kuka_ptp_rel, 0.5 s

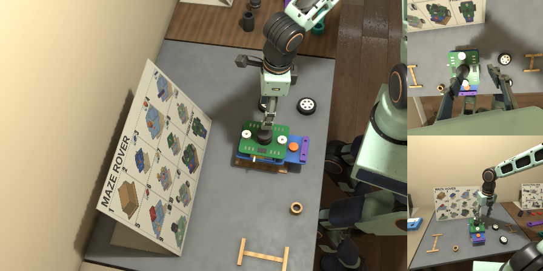R joints 64 34 101 131 -41 57 37, 352 116 161, 8 5 -100, 39 -92 -2, 70. Torso joints 305. Base. Camera 148 757 1140, 28 -44 -85, -90 -42 -8

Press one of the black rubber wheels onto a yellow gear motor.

PTP_REL {A1 16.01, A2 12.93, A3 5.03, A4 5.16, A5 -10.85, A6 -0.99, A7 -21.14}
GRIP(73.9)
